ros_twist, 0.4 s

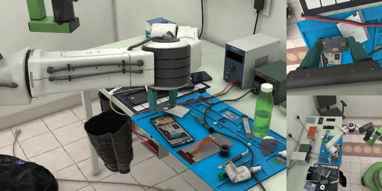R 603 475 776, -2 2 -100, 70 72 0, 68. Camera 783 -517 1362, -21 85 -48, 98 22 -4

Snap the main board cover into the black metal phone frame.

twist: {linear: {x: 0.004, y: -0.045, z: -0.027}, angular: {x: -0.05, y: -0.04, z: -0.11}}
gripper: {position: 0.066}
